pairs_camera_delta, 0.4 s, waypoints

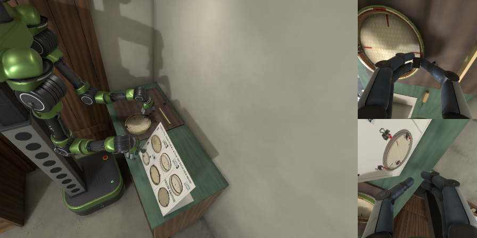R -268 222 1035, -10 67 73, -41 64 -65, 13, tips 0 -15 145, 12 15 147, -12 15 147. L -237 -27 1297, -18 70 69, 83 -27 49, 9, tips 0 13 144, 12 -14 146, -12 -14 146. Base. Camera 1035, 10 -67 -74

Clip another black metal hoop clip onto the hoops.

R: position x=+0 y=+0 z=+0 grip=+1 thumb thumb_x=+0 thumb_y=-1 thumb_z=+1 index index_x=+0 index_y=+0 index_z=-1 middle middle_x=+0 middle_y=+0 middle_z=+0 | L: position x=-10 y=+18 z=+2 rotation rx=-0.1 ry=-0.6 rz=+0.2 grip=-9 thumb thumb_x=+0 thumb_y=-23 thumb_z=-12 index index_x=+0 index_y=+21 index_z=-10 middle middle_x=+0 middle_y=+20 middle_z=-9 | base forward=+0 left=+0 turn_left=+0.0
